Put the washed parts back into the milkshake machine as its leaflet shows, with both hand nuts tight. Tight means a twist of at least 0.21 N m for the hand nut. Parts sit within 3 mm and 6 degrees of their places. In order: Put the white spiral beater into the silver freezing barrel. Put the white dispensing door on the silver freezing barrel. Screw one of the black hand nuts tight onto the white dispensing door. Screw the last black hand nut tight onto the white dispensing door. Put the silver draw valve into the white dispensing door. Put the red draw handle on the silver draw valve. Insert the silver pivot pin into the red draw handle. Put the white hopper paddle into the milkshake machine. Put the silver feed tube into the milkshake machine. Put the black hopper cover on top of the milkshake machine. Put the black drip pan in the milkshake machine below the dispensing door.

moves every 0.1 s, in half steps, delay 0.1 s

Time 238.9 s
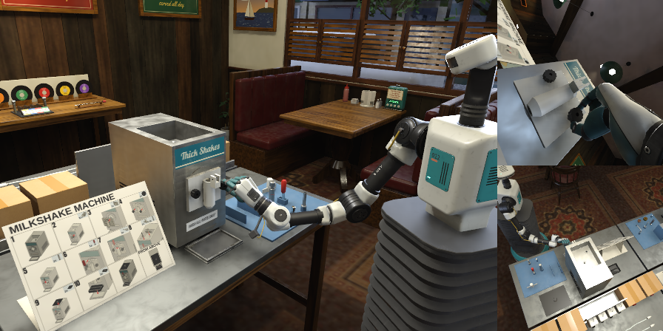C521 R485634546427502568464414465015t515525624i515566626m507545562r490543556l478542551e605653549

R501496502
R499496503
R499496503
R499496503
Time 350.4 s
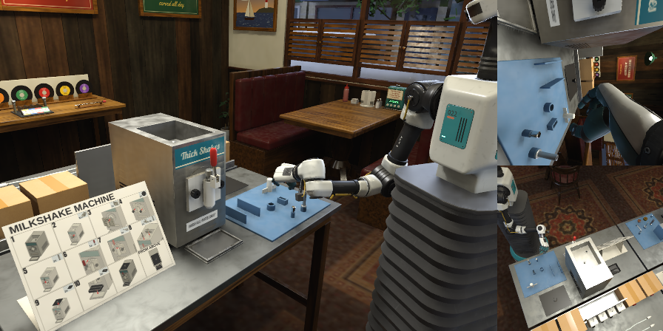C521 R544652577517575564407490536021t515522624i515572625m507544574r490540566l479539559e635628559

R534572525478514493500
R526554518485510497500
R513530507492506498500
R505510502
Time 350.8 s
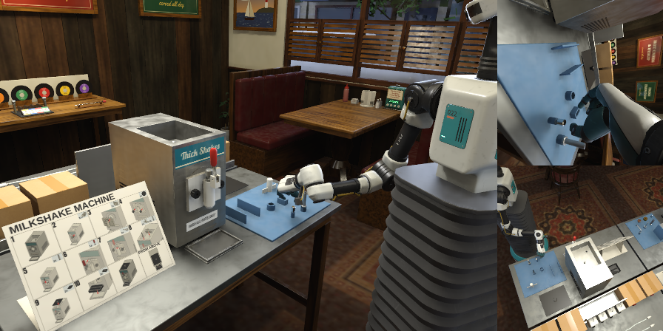C521 R550666582525582552411499545021t515522624i515572625m507544574r490540566l479539559e638627565

hold
hold
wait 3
R499498498
R496498497
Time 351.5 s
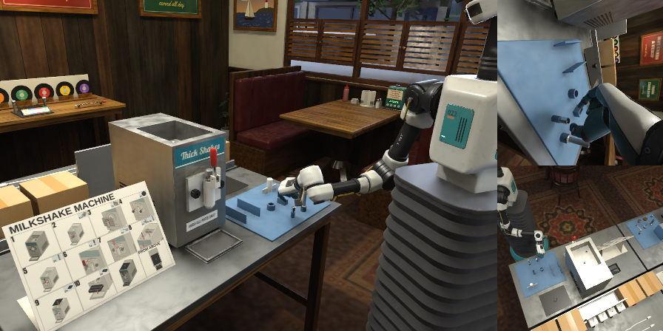C521 R550666582526582551411500545021t515522624i515572625m507544574r490540566l479539559e637627565

hold
hold
hold
R512512501
R520528503
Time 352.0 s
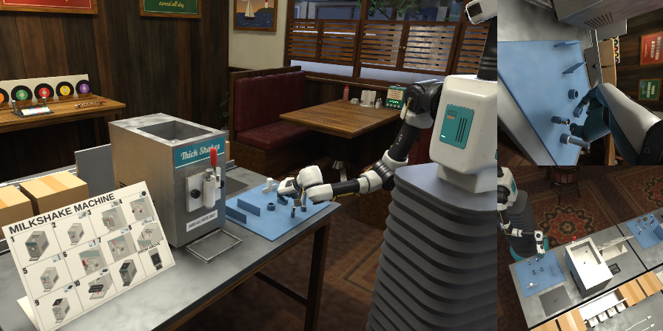C521 R550667582526582551411500545021t515522624i515572625m507544574r490540566l479539559e638627564

R524536510
R518532513
R514528518
R508524516
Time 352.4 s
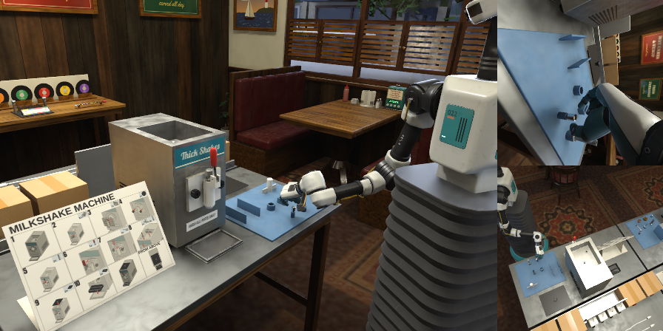C521 R554674584526582551411500545021t515522624i515572625m507544574r490540566l479539559e641627566

R503514510
R501504502
hold
hold
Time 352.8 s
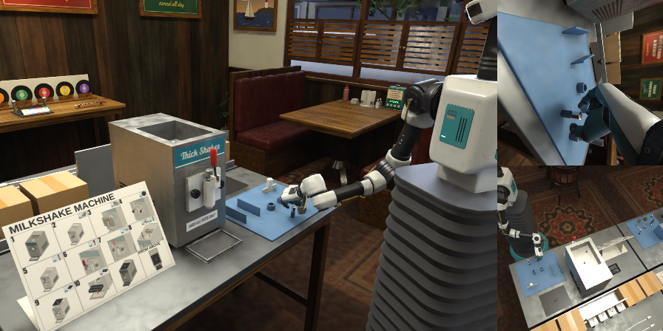C521 R554676586526582551411500545021t515522624i515572625m507544574r490540566l479539559e642627567

hold
R502498499
R503498501
hold
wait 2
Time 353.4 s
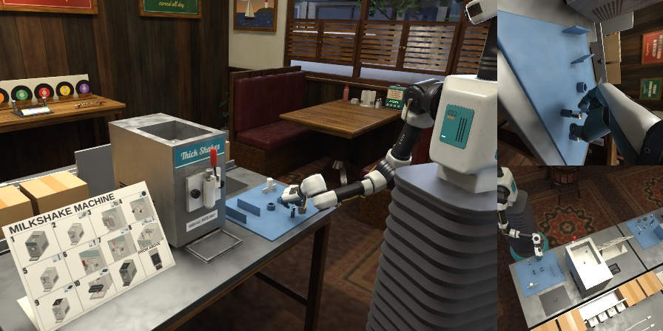C521 R555676587526582551411500545021t515522624i515572625m507544574r490540566l479539559e642626567

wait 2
Rt500504500i500497500
hold
Rt500504500
Rt500504500i500497500
hold
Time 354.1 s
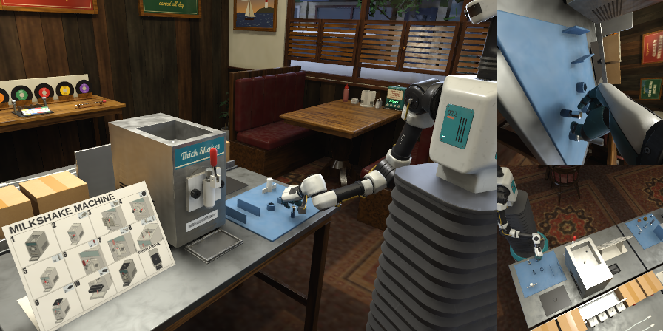C521 R555676587526582551411500545015t515526624i516569625m507543574r490540566l479539559e642626567

Rt500503500i500497500
Rt500503500i500497500
Rt500503500
Rt500503500i500497500
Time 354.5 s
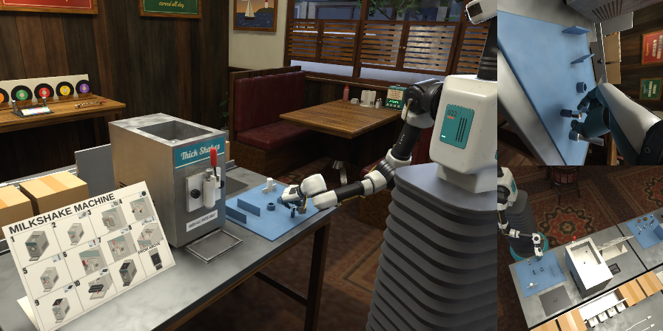C521 R555676587526582551411500545010t515530624i516566625m507543574r490540566l479539559e642626567

Rt500503500i500497500
Rt500503500i500497500
Rt500504500i500497500
Ri500497500
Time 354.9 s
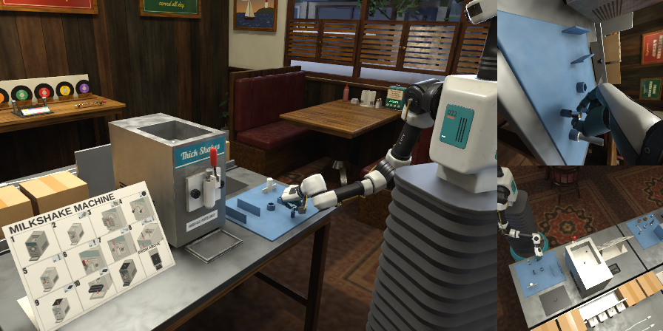C521 R555676587526582551411500545005t516533624i516563625m507543574r490540566l479539559e642626567

Rt499500500i499500500
Rt500509497i501490497m500500499r500500499l500500499
Rt502520492i503480492m500500497r500500497l500500497
Rt503527488i505474488
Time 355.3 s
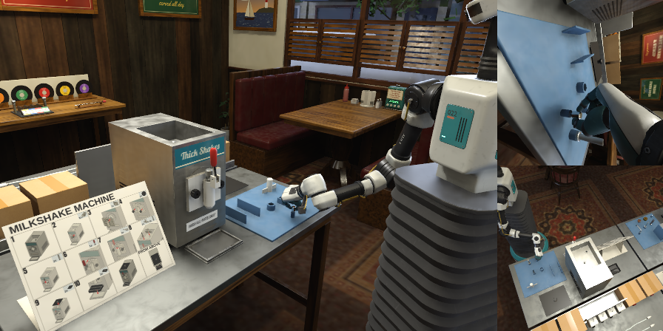C521 R555676587526582551411500545002t515535624i515561625m507544574r490540565l479540559e642626567

Rt503525489i505475489m500500497r500500497l501500497
Rt503525489i505475489m500500497r500500497
Rm500500497r500500497l501501498
Rm500500497r500500497l500500498
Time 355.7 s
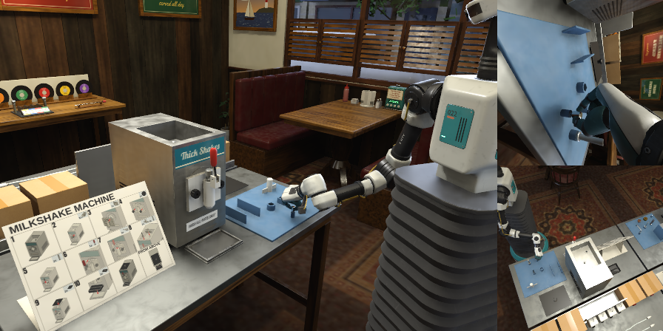C521 R555676587526582551411500545001t515536623i516561625m507544570r490540561l479540555e642626567

hold
Rm500500497r500501497l500500498
R501496497
R501488497m500500497l500501498
R501480497m500500497r499501499
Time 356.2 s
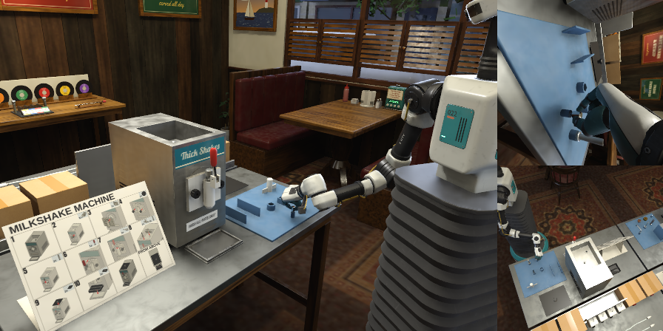C521 R555676587526582551411500545001t515536623i516561625m507544566r491541557l479540552e642626567

R500474500
R501476502m500501499r499501499l500501499
R500482500
hold
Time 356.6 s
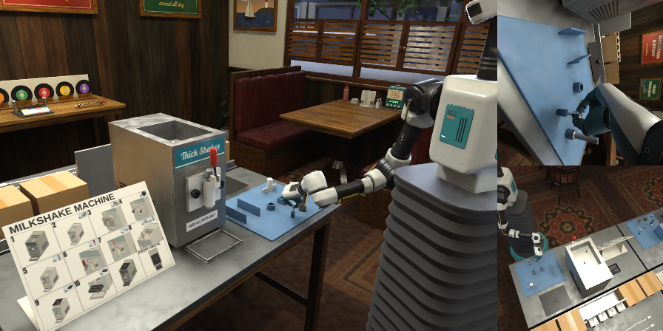C521 R555672587526582551411500545001t515537623i516561625m507544563r490542556l478541551e642626569

hold
hold
hold
R498476496498500501500
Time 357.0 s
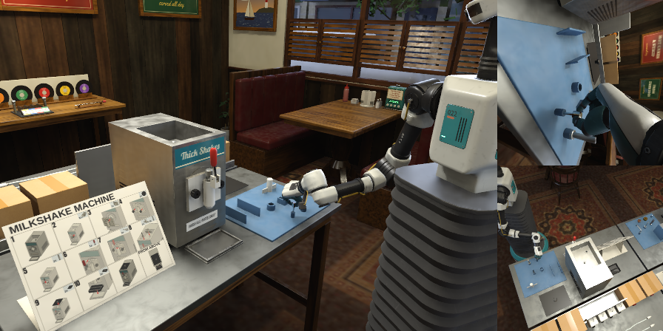C521 R555672587526582551411500545001t515537623i516561625m507545563r490542556l478542551e642626569

R496458493496500505500
R484454486490500512500
R469464480485500519500
R456466473480500526500
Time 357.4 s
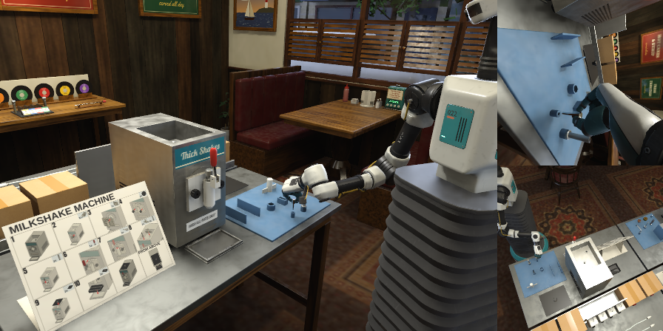C521 R553666585522585547411497545001t515537623i516561625m507545563r490542556l478542551e641624572

R452466469477500530500
R449462468476500531500
R448460466476500531500
R446458467474500532500
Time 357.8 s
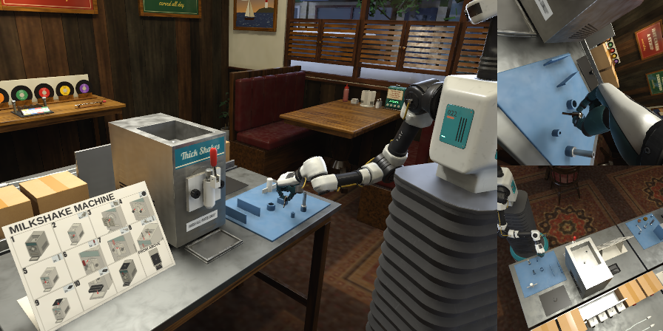C521 R543660579504594533412487547001t515537623i516561625m507545563r490542556l478542551e639623575

R448460471474498532500
R448458471473498530500
R450456470473498530500
R449452468473500530500
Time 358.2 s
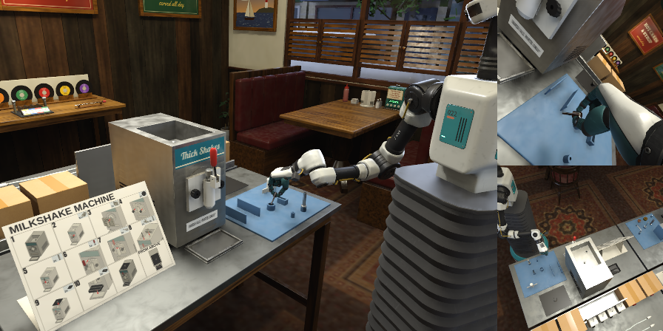C521 R532652573484597516416478549001t515537623i516561625m507545563r490542556l478542551e636621578

R450452470472498528500
R449454468472498528500
R449458468469498528500
R448460471469498528500
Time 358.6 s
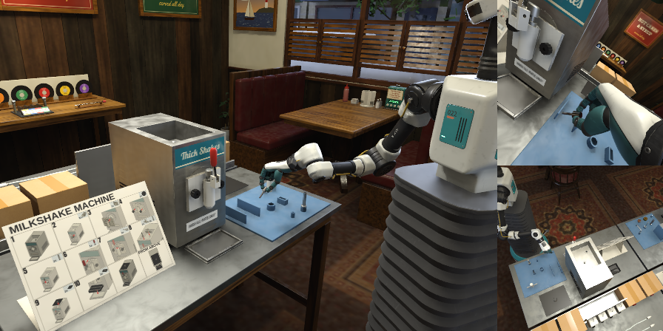C521 R521644566466594497420472553001t515537623i516561625m507545563r490542556l478542551e632619580

R449460473469498528500
R449458473469496528500
R451456472470496525500
R451456472470496525500
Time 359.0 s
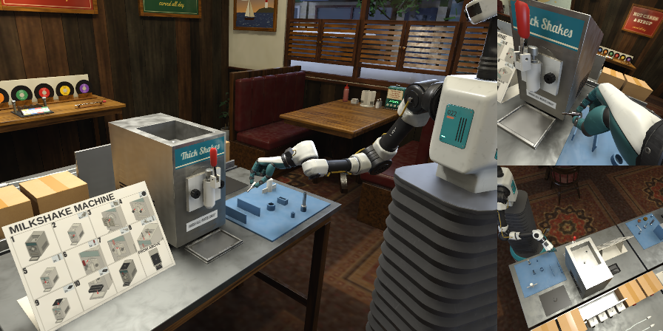C521 R511636560450584478424470558001t515537623i516561625m507545563r490542556l478542551e629618581

R451458472467496524500
R450460474467496524500
R450460474467496524500
R451458472470496520500
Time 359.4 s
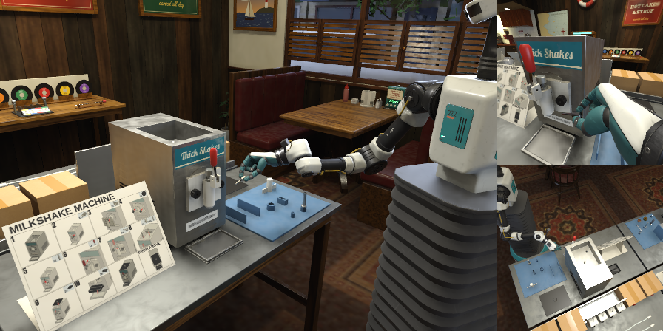C521 R500628554439568460427472562001t515537623i516561625m507545563r490542556l478542551e623618578

R456462469475496518500
R463472468485498510500
R471488468
R483494477498500501500
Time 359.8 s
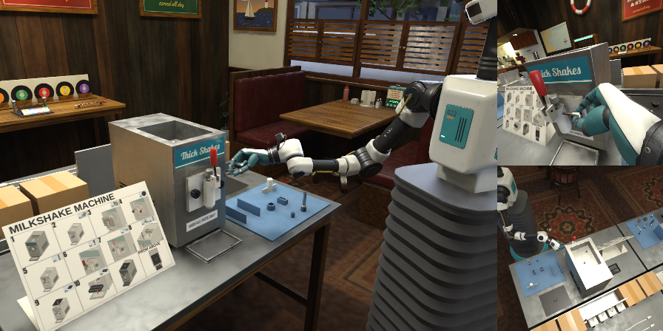C521 R492621548434555449428474565001t515537623i516561625m507545563r490542556l478542551e617620571

hold
hold
hold
hold
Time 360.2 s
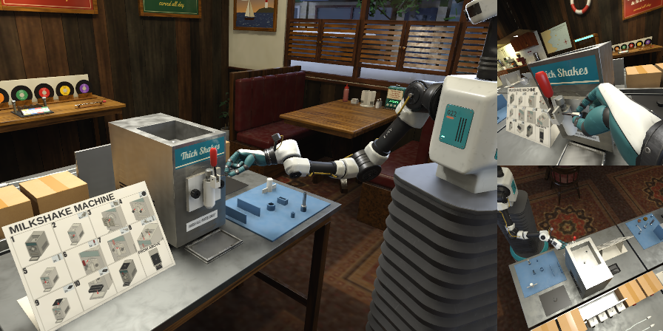C521 R490621546434555449428474565001t515537623i516561625m507545563r490542556l478542551e617620569

hold
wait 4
R504498498
hold
hold
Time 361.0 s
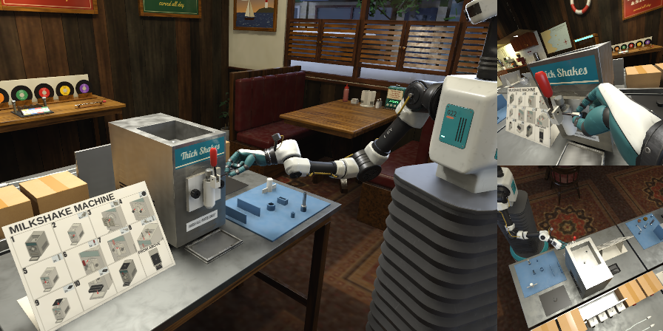C521 R490622546434555449428474565001t515537623i516561625m507545563r490542556l478542551e617620569

R502496499
hold
R501496497
R498494492499500503500
R496494488
R496494488
R498496492498502501500
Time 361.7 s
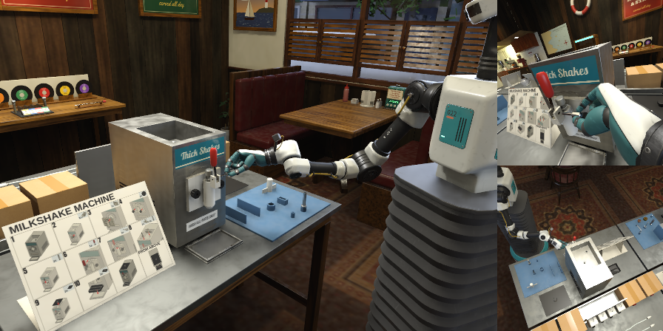C521 R490621545433554449429474565001t515537623i516561625m507545563r490542556l478542551e616621568

R500496496
hold
hold
hold
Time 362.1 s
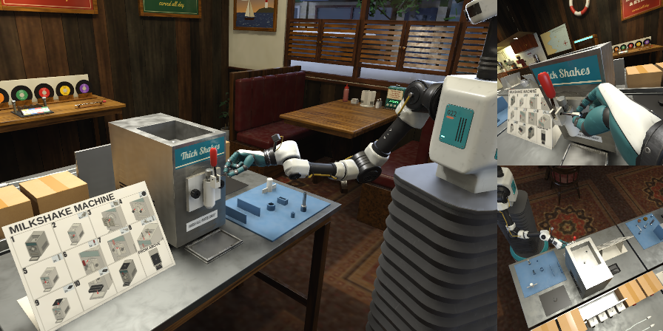C521 R489621545433554449429474566001t515537623i516561625m507545563r490542556l478542551e616621567

hold
R503498496
hold
R502498495502498499500
R500496496
R499496494
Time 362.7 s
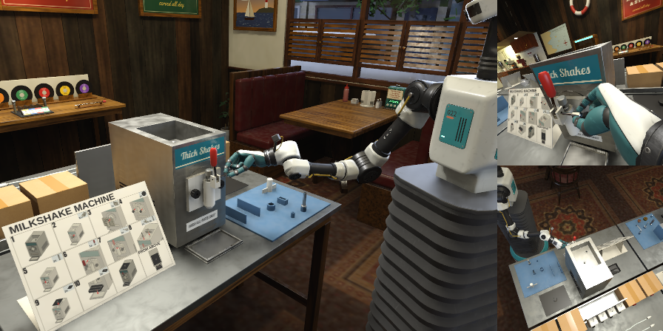C521 R489621544433554449429474565001t515537623i516561625m507545563r490542556l478542551e616621567

hold
R497496495
R498496496
R497496495
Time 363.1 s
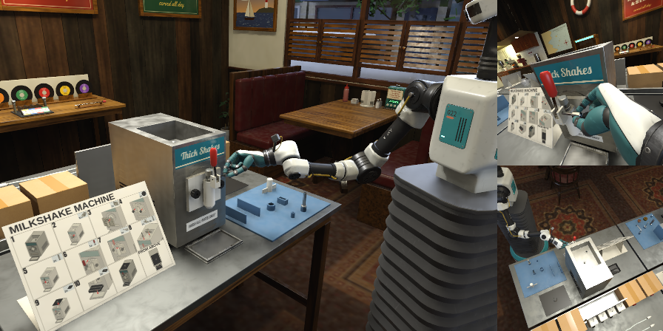C521 R489621544434554449429474565001t515537623i516561625m507545563r490542556l478542551e615621566

hold
R497496495
hold
R497496495
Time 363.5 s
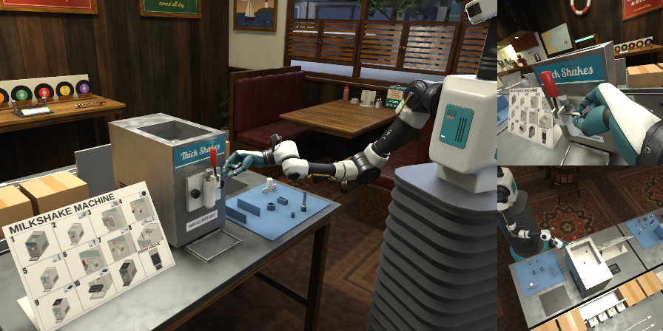C521 R488621543433554449429474565001t515537623i516561625m507545563r490542556l478542551e615621565

R499496494
R499496494
R499498494
R498498492t503524490i505474488r500501499
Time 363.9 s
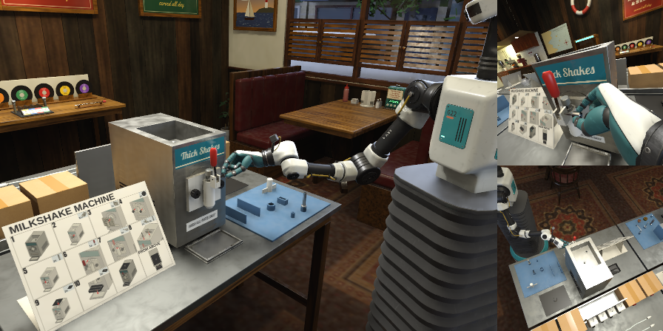C521 R487621542434554449429474565001t515537623i516561625m507545563r490542556l478542551e614621564

R497496490
R495496491
R495496491
R496496493
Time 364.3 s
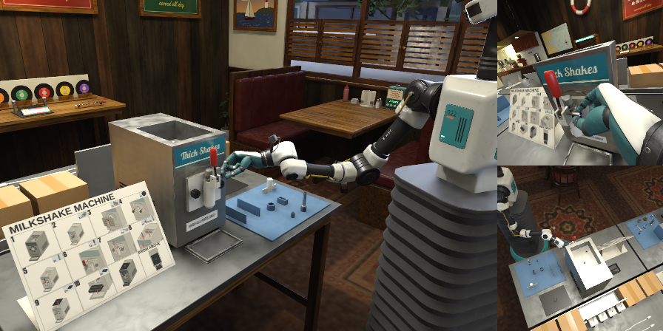C521 R486621541433554449429474565001t515536624i516560625m507545563r490543556l478542551e613622562

R499496494
R499496494
R498496492
R498494492
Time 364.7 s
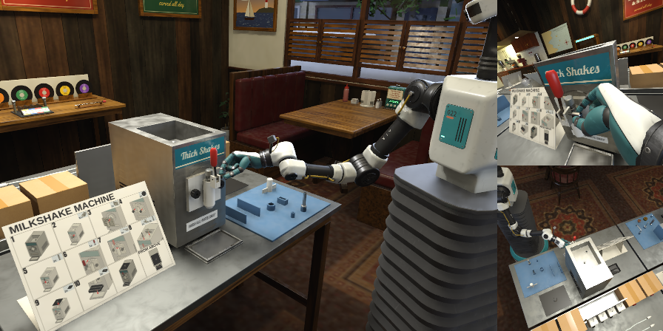C521 R485621540434554449429474565001t515537624i516560625m507545563r490543555l478542551e612622560

R498494492
R498494492
R495496491
R498496492
